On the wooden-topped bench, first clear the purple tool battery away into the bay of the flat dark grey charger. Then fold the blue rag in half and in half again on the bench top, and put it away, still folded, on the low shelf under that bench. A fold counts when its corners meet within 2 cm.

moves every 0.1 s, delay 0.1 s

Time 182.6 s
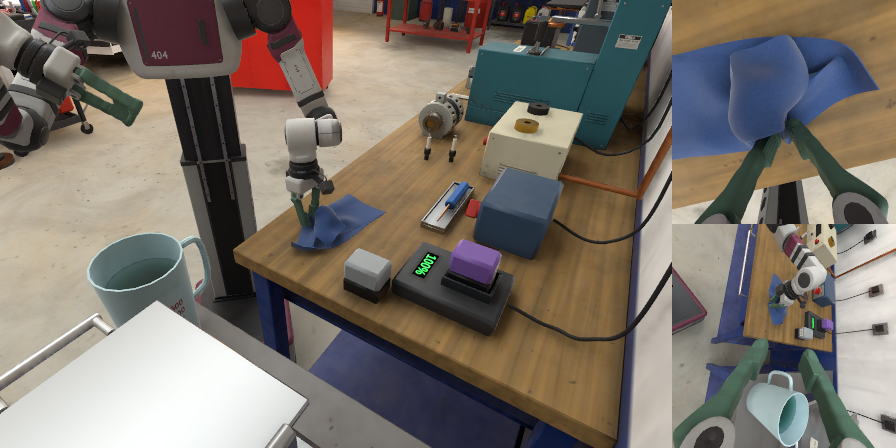C536 R413565419576563516559444442040e347579434 L486642444506600493442498419009e491603505

hold
hold
hold
hold
hold
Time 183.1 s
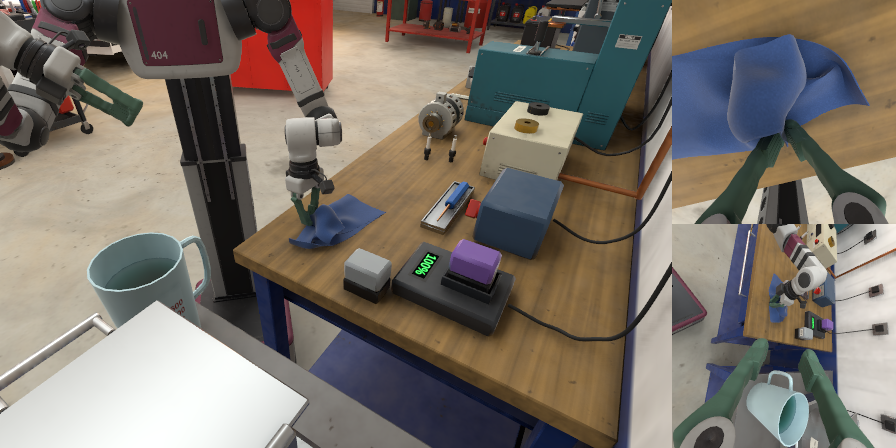C536 R413565419576563516559444442040e347579434 L486642444506600493442498419003e492603505

hold
hold
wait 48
L498498500500496501500
L496495500500493503500
L495493499500491504500
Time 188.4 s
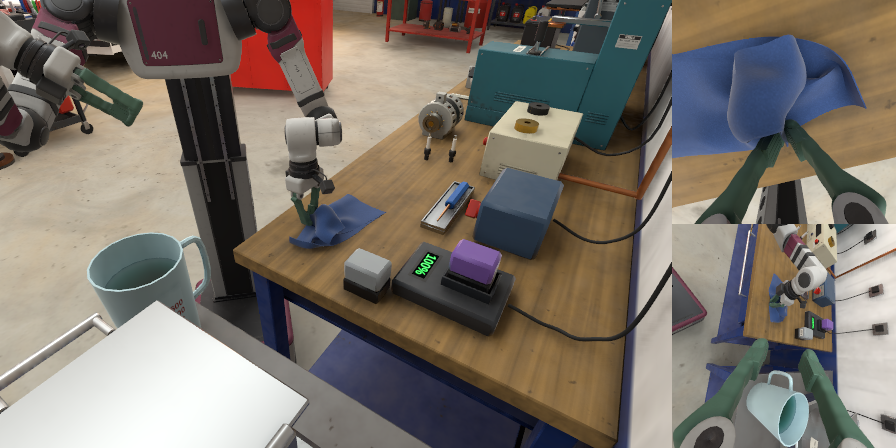C536 R413565419576563516559444442040e347579434 L485641444505600494445497417003e492602505

L495493498500490504500
L494494498500489505500
L493494498500489505500
L492493498501488506500
L491494498501486506500
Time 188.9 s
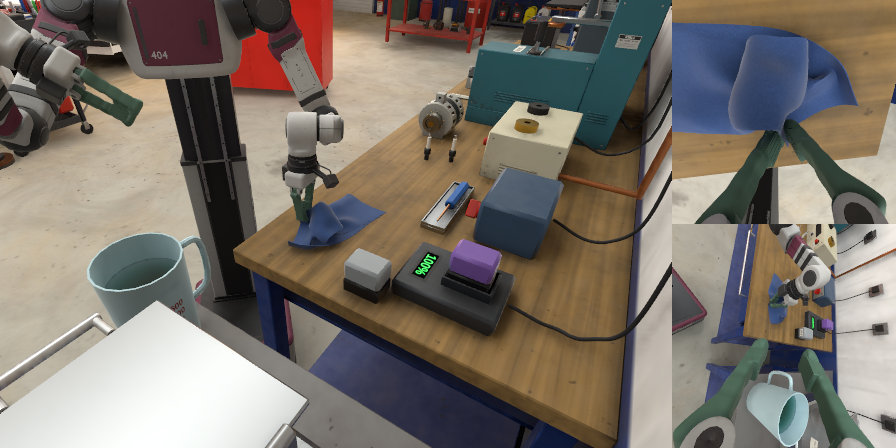C536 R413565419576563516559444442040e347579434 L482638443498600494461493408003e493601503

L490495496500485506500
L488496495500484506500
L487497494501483505500
L486498491501482504500
L486498489501482504500
